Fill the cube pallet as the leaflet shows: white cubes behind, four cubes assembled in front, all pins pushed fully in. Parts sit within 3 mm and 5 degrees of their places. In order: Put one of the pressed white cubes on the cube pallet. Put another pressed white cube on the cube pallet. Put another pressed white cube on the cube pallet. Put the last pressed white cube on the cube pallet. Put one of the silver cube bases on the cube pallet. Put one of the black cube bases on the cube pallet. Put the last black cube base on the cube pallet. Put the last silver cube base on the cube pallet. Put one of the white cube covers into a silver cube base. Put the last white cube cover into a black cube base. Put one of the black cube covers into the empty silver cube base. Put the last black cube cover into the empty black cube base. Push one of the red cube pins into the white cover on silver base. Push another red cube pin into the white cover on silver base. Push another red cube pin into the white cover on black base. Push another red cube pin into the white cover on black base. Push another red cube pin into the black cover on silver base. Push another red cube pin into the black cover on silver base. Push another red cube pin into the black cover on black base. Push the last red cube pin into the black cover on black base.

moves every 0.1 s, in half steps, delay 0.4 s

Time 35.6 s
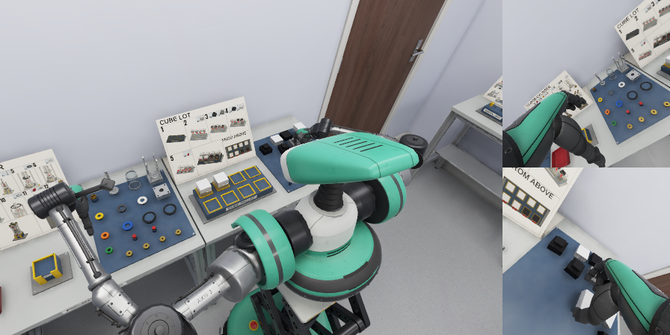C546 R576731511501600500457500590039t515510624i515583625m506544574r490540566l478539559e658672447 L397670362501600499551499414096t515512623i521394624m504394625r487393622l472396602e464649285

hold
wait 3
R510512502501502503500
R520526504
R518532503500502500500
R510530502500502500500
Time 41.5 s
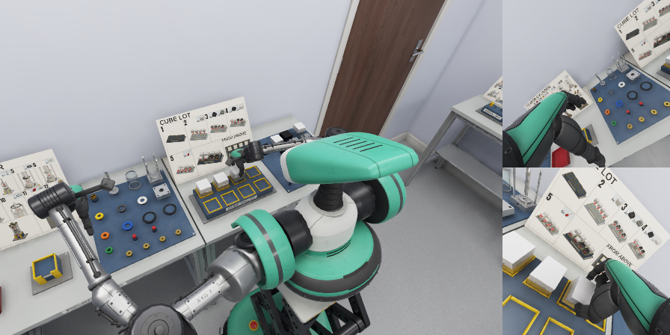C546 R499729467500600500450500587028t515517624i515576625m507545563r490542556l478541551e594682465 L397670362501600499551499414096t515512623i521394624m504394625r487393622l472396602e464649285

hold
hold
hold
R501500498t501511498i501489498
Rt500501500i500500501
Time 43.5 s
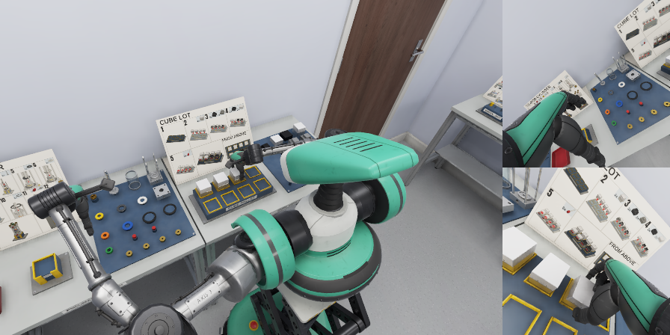C546 R499732467501600500450500587039t515509624i515584625m507543573r490541564l478540557e594684464 L397670362501600499551499414096t515512623i521394624m504394625r487393622l472396602e464649285

R562490576
R566506582500502500500e575496503
R567510582e572492500
R566510582
R566508582
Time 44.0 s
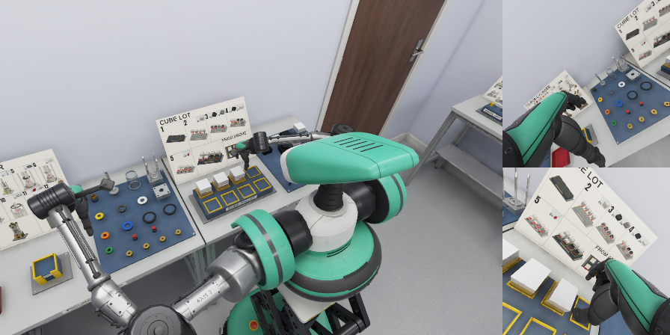C546 R505721474500600500450500587040t515509624i515584625m506544574r490540566l478540559e601678466 L397670361501600499551499414096t515512623i521394624m504394625r487393622l472396602e464649285

R566510582500502500500
R566510582
R566510582
R566510582e539492490
R566510582
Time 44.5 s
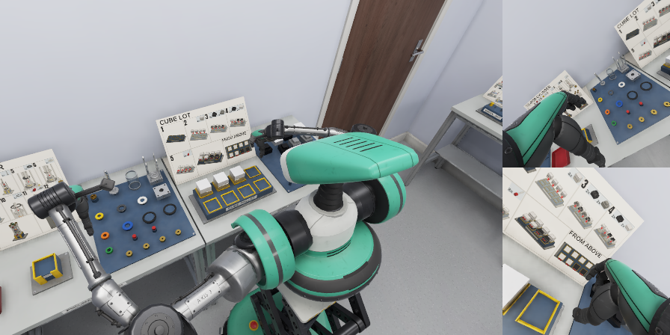C546 R522723496500600501451499587040t515509624i515584625m506544574r490540566l478540559e619677466 L397670362501600499551499414096t515512623i521394624m504394625r487393622l472396602e464649285

R566510582500502500500
R566510582
R565510583
R565510583
R566508582
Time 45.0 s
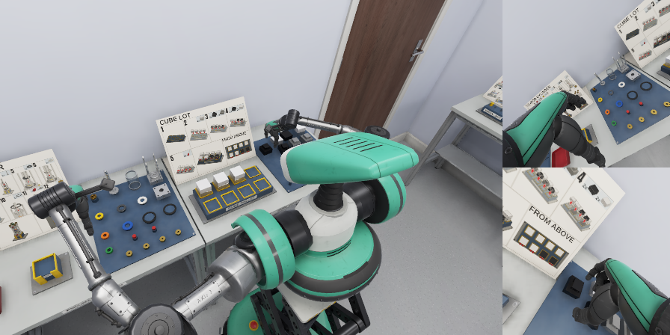C546 R540726517500600501452500588040t515509624i515584625m506544574r490540566l478540559e630677463 L397670362501600499551499414096t515512623i521394624m504394625r487393622l472396602e464649285

R566508582502502501500e494496504
R567510582
R565508583
R564508581
R556506573500502500500
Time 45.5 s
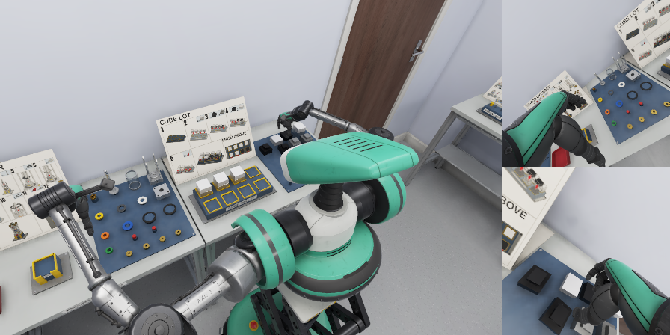C546 R558729539501600500452500588040t515509624i515584625m506544574r490540566l478540559e633678462 L397670362501600499551499414096t515512623i521394624m504394625r487393622l472396602e464649285

R545504558
R526502537
R511500515
R503498503
hold
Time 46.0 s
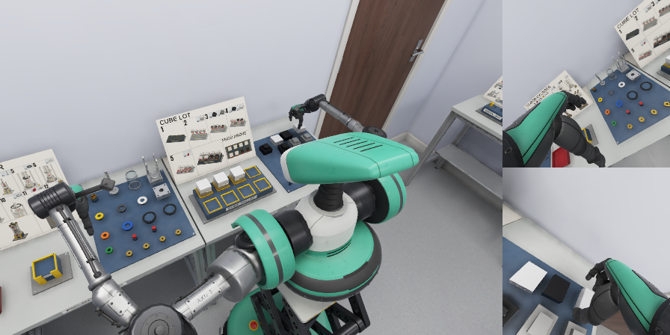C546 R575732559500600500453500588040t515509624i515584625m506544574r490540566l478540559e626678464 L397670362501600499551499414096t515512623i521394624m504394625r487393622l472396602e464649285

R500500500
hold
hold
hold
R512512498502502501500
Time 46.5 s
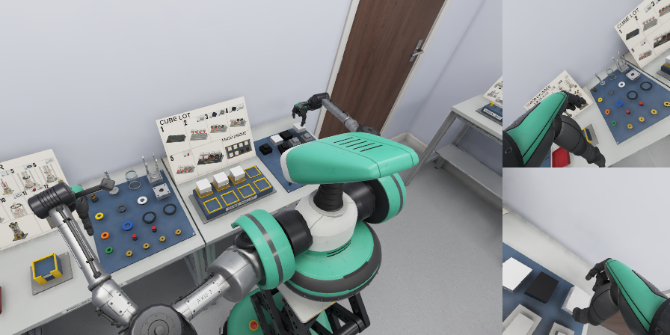C546 R579732564500600500454500589040t515509624i515584625m506544574r490540566l478540559e621678465 L397670362501600499551499414096t515512623i521394624m504394625r487393622l472396602e464649285

R523526497
R523534497500502500500
R512532498
R503530499
R501528498
R500518500
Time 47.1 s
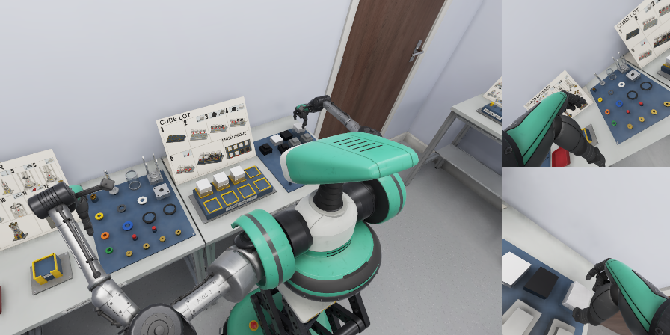C546 R582736564500600501455499589040t515509624i515584625m506544574r490540566l478540559e623680465 L397670362501600499551499414096t515512623i521394624m504394625r487393622l472396602e464649285

hold
hold
hold
Rt500505500i500494500
Rt500511500i500489500
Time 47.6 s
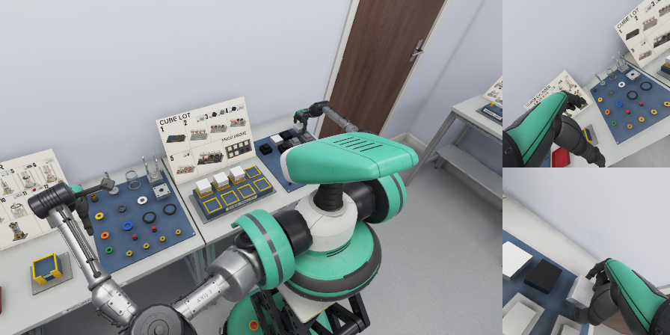C546 R583742563500600501455499589040t515509624i515584625m506544574r490540566l478540559e623683464 L397670362501600499551499414096t515512623i521394624m504394625r487393622l472396602e464649285

Rt500511500i500489500
Rt501505500i501495500m500500499
Rt501511498i502489498m500500497r500500498l500500498
Rt501519496i502481496r500500497
Rt501520496i502480496m500500497l501500497
Rt501522495i502478495m500500497r500500497
R501484498m500500497r500500497l501501498
R501456498m500500497l501501498
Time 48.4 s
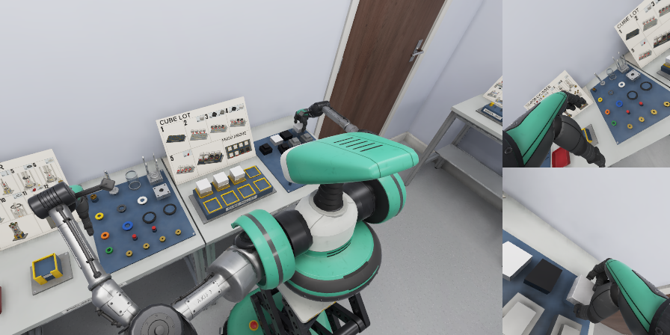C546 R583742563500600501455499589029t515516625i515577626m507544573r490540565l478540559e623683464 L397670362501600499551499414096t515512623i521394624m504394625r487393622l472396602e464649285

R491436485m500500497r500500497l500500498e531470498
R471434460m500500497l500500498
R453454435
R442474422500498500500m500500497r500501498l500501498
R438490416
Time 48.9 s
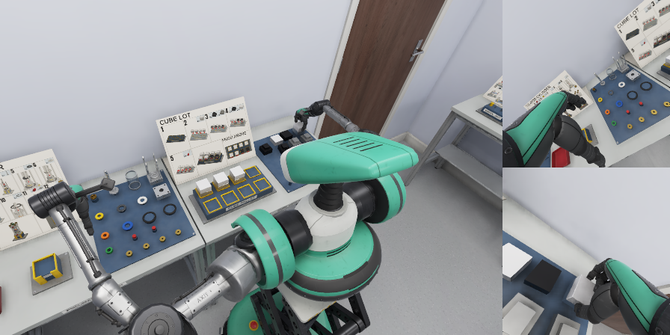C546 R583739563500600501455500589028t515517624i515576625m507544568r490540561l479540555e624681464 L397670362501600499551499414096t515512623i521394624m504394625r487393622l472396602e464649285

R437494413
R437494413497498501500m500501498r499501498l500501499
R437492413497496501500e508494497
R436492415e503492499
R436492415
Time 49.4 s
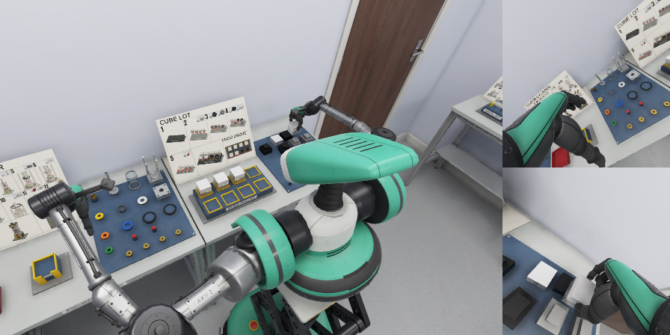C546 R571729548500600502454499589028t515517624i515576625m507544564r490541558l479541552e636677461 L397670362501600499551499414096t515512623i521394624m504394625r487393622l472396602e464649285

R437494413498498499500
R436494415500496500500
R438492416
R438492416498498499500
R438492416498498499500e462502514
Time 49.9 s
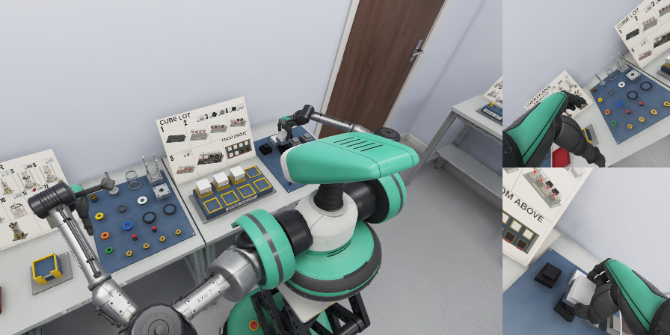C546 R554728526500600501453499588028t515517624i515576625m507545562r490542556l478542551e638676460 L397670362501600499551499414096t515512623i521394624m504394625r487393622l472396602e464649285

R436494415e457500515
R436492415500498500500e453502515
R438492416500496500500e446504514
R441494419e443506513
R443492424e442506510
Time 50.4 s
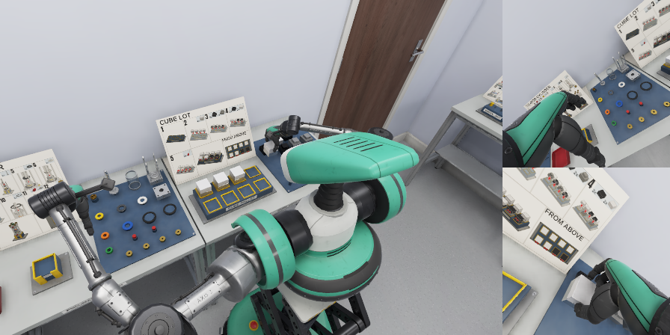C546 R537726503500600501451499587028t515517624i515576625m507545562r490542556l478542551e632678462 L397670362501600499551499414096t515512623i521394624m504394625r487393622l472396602e464649285

R456500440500498500500e450506505
R472516462
R490520483
R498512495
R500502500
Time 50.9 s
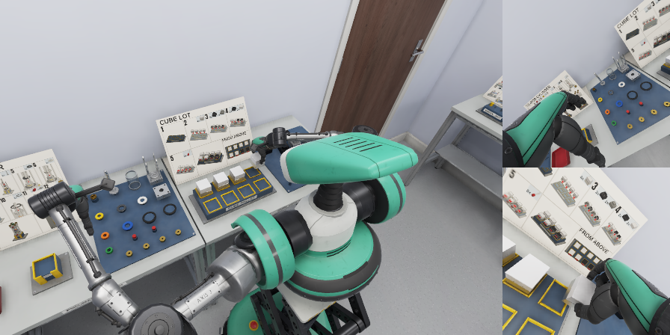C546 R521725484500600501450499586028t515517624i515576625m507545562r490542556l478542551e618679466 L397670362501600499551499414096t515512623i521394624m504394625r487393622l472396602e464649285

hold
hold
hold
hold
hold
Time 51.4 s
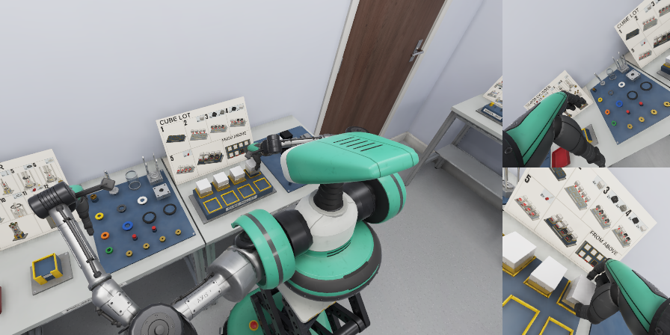C546 R516728477500600501449499586028t515517624i515576625m507545562r490542556l478542551e613681466 L397670362501600499551499414096t515512623i521394624m504394625r487393622l472396602e464649285

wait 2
R501502498
R501506498501502498500
R501508498
R500510500
R500512500
R500510500
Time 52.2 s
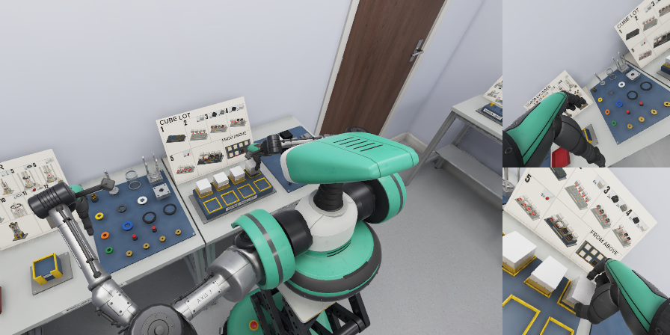C546 R516729477500600501449500586028t515517624i515576625m507545562r490542556l478542551e613681466 L397670362501600499551499414096t515512623i521394624m504394625r487393622l472396602e464649285

R501506498
hold
hold
hold
R502500501t500511498i501488498r500501500
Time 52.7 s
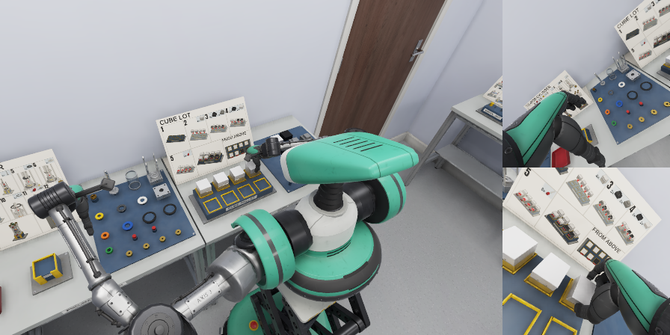C546 R516732477501600501450500586028t515517624i515576625m507545562r490542556l478542551e613682466 L397670362501600499551499414096t515512623i521394624m504394625r487393622l472396602e464649285

Rt500499500i500499500r500500499
Ri500501500r500499500
Rt500499500i500502500r500499500
Rt500499500i500502500
R500500500t500498500i500502500r500501500
Rt500494500i500505500m500499504r500499502l501498502
Rt500495500m500499506r500499505l500499503
Rl501498506
Rt500499500m500500506l500500504
Rm500500506r500501504l500499502
Rl500500502
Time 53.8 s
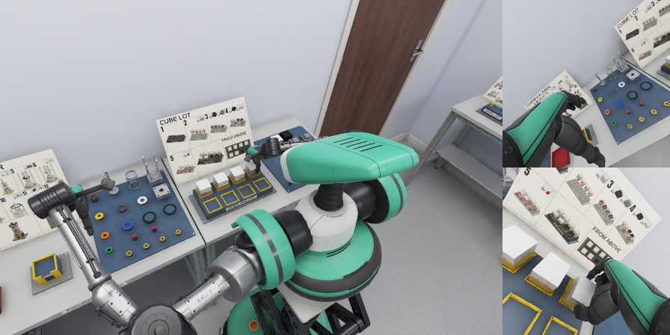C546 R516732477501600501450500586033t515514624i515580625m507545562r490541556l478542551e613682466 L397670362501600499551499414096t515512623i521394624m504394625r487393622l472396602e464649285

R500482500m500500503r500501503
R502454501r500500502
R517442516l500500501
R543452542r500499501e546472500
R565476566r500499501e568478492
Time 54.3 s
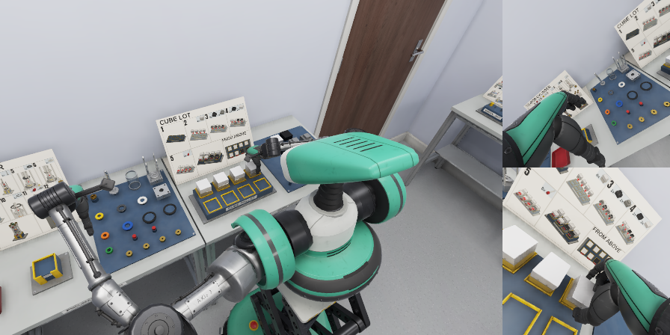C546 R516733477501600501450500586039t515509624i515584625m507544572r490541563l478540556e613682466 L397670362501600499551499414096t515512623i521394624m504394625r487393622l472396602e464649285

R576500577l501500501e578488485
R579514581
R579518581l501499501
R579514581
R579516581
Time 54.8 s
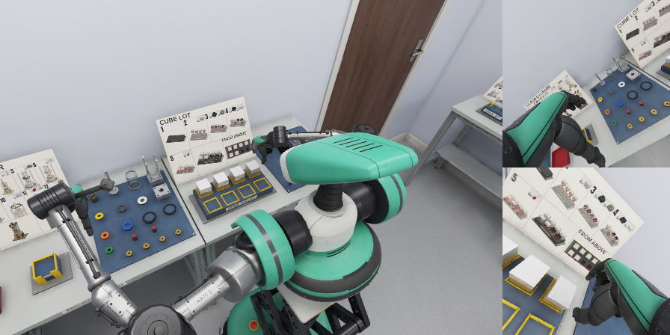C546 R524722485501600501450499586039t515509624i515584625m507544574r490540566l478540559e621677465 L397670361501600499551499414096t515512623i521394624m504394625r487393622l472396602e464649285

R579516581499500502500
R579518581
R579518581e530488484
R579516581500498500500e522490488
R579514581
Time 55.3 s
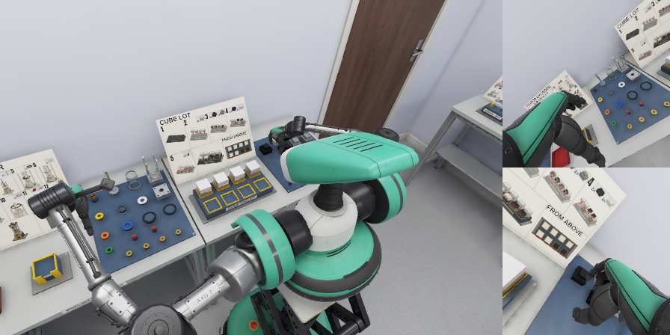C546 R545726506501600501449499586039t515509624i515584625m507544574r490540566l479539560e639677460 L397670362501600499551499414096t515512623i521394624m504394625r487393622l472396602e464649285

R580516579
R579516581
R577516580
R568514572
R554510557
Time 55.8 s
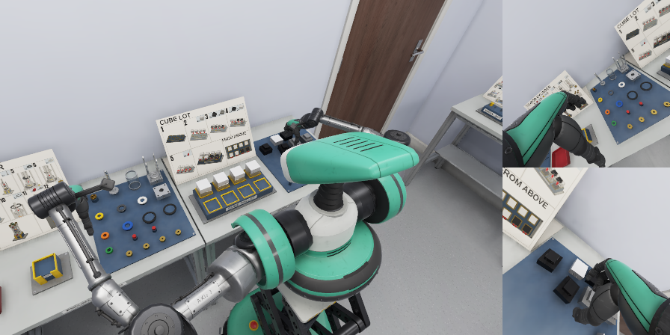C546 R567731527501600500448500586039t515509624i515584625m507544574r490540566l479539560e646675456 L397670362501600499551499414096t515512623i521394624m504394625r487393622l472396602e464649285

R537506537
R517502516
R505500504500500500500
R500500500
hold
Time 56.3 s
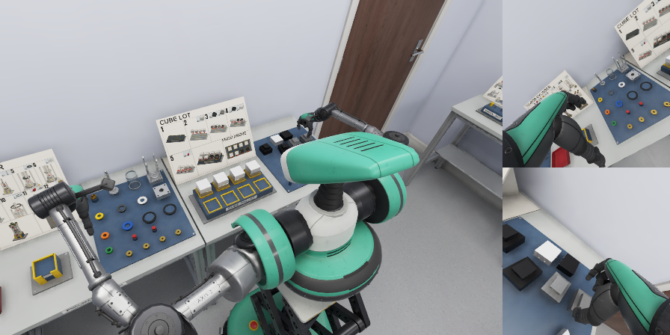C546 R586734546500600500448500586039t515509624i515584625m507544574r490540566l479539560e645677456 L397670362501600499551499414096t515512623i521394624m504394625r487393622l472396602e464649285

hold
hold
hold
R512516498500502500500
R520534498
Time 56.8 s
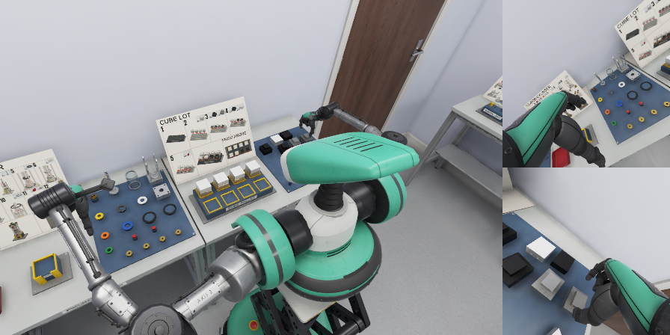C546 R588735548500600500448500586039t515509624i515584625m507544574r490540566l479539560e644677457 L397670362501600499551499414096t515512623i521394624m504394625r487393622l472396602e464649285

R520540500500502500500
R511538500
R503534499
R501530498e497502501
R500518500
hold
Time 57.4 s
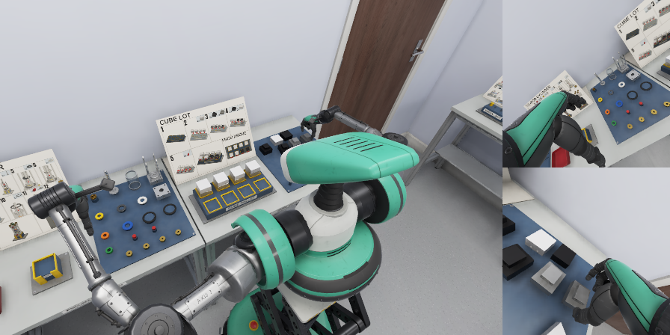C546 R591740548501600500449500586039t515509624i515584625m507544574r490540566l479539560e645679456 L397670362501600499551499414096t515512623i521394624m504394625r487393622l472396602e464649285

hold
hold
hold
Rt500503500i500497500
Rt500508500i500491500
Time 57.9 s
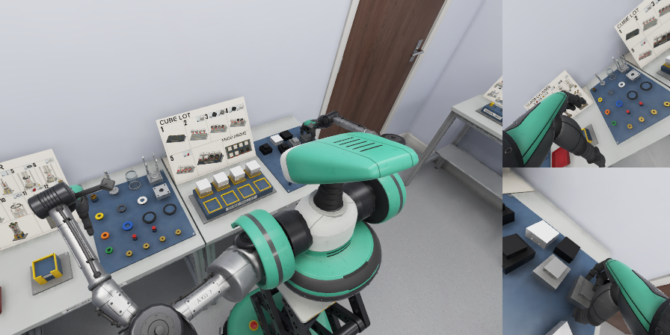C546 R591747548500600500450500586039t515509624i515584625m507544574r490540566l479539560e644680456 L397670362501600499551499414096t515512623i521394624m504394625r487393622l472396602e464649285

Rt500501500i500498500
Rt500507500i501493500m500500499r500501499l500500499
Rt501513498i502487498m500500497r500500497l500500498
Rt501522496i502478496l501500497
Rt501521496i502480496m500500497r500500497
Rt501522496i502478495m500500497r500500497l501501497
R500494500m500500497r500500497
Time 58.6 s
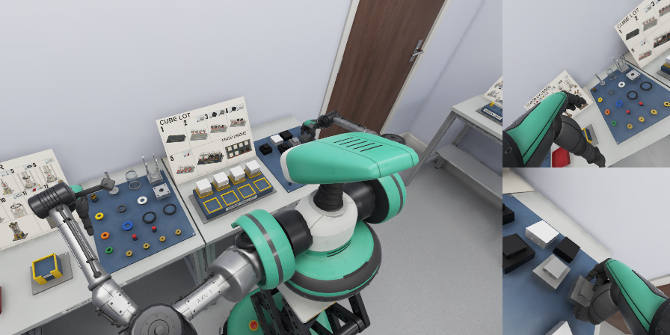C546 R591747548500600500450500586032t515514624i515579625m507544574r490540566l479539560e644680456 L397670362501600499551499414096t515512623i521394624m504394625r487393622l472396602e464649285

R500470500m500500497r500500497l500500498
R496442494m500500497r500500497l500500498
R483434467
R468444437m500500497r500501497l500501498
R457464417
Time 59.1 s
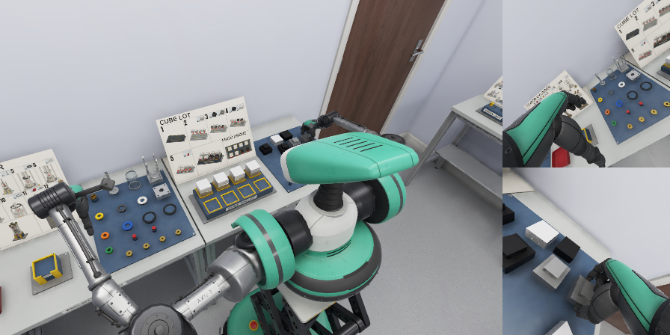C546 R591747548501600500450500586028t515517624i515576625m507544569r490540561l479540555e644680456 L397670362501600499551499414096t515512623i521394624m504394625r487393622l472396602e464649285

R451482406
R448494402m500501498r499501499l500501499
R448494402
R446492402
R448492400r500502499l500501499
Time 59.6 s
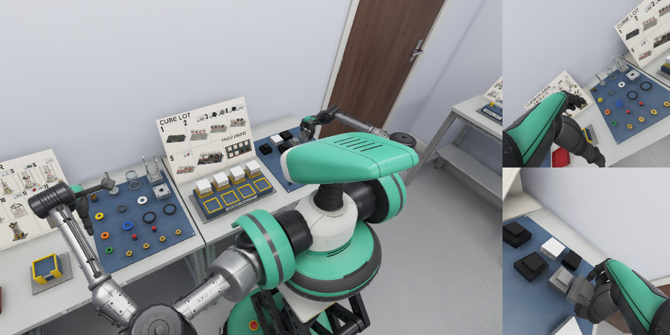C546 R585734537501600501450499586028t515517624i515576625m507544565r490541557l479540552e651675452 L397670362501600499551499414096t515512623i521394624m504394625r487393622l472396602e464649285

R448494400
R448494402
R447492404e492498510
R447492404
R444492405
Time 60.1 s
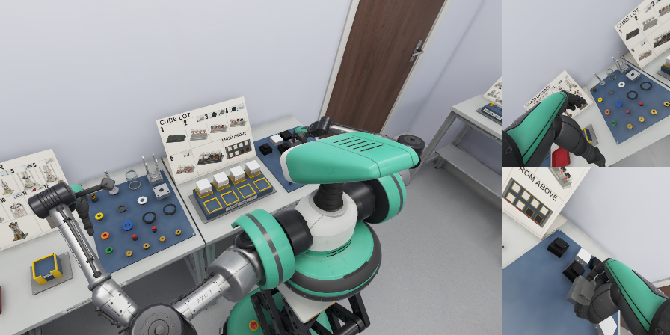C546 R571732512501600501450499586028t515517624i515576625m507545563r490542556l478541551e656674448 L397670362501600499551499414096t515512623i521394624m504394625r487393622l472396602e464649285

R441494408
R437494413500500500500
R431494415
R427496420e418522541
R422496426500498500500e405522541
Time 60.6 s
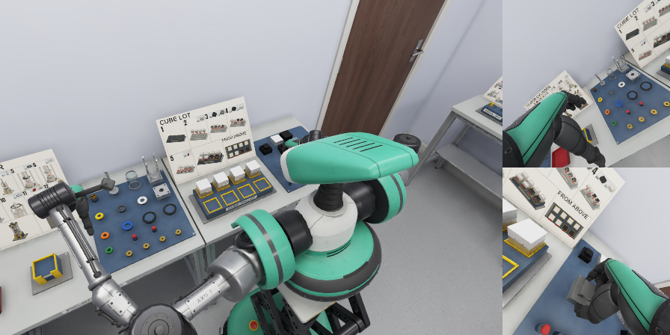C546 R557731486500600501450499586028t515517624i515576625m507545563r490543556l478542551e653675451 L397670362501600499551499414096t515512623i521394624m504394625r487393622l472396602e464649285

R416496430e392522535
R413498433e384522529
R411496439
R408498444
R406496445
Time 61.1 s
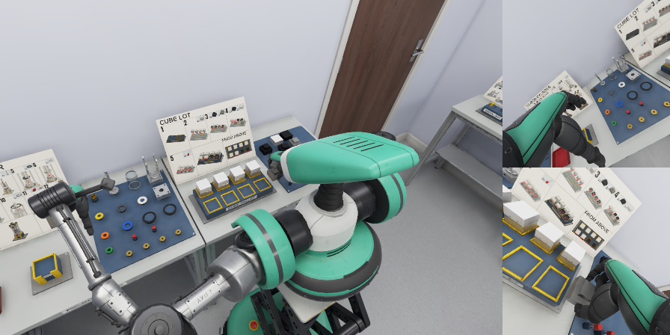C546 R538730465500600501450499586028t515517624i515576625m507545563r490543556l478542551e634681461 L397670362501600499551499414096t515512623i521394624m504394625r487393622l472396602e464649285

R405498447e384508488
R405498447e387502479
R405498447502498501500e390502472
R406498445e396502463
R407498448e401500457
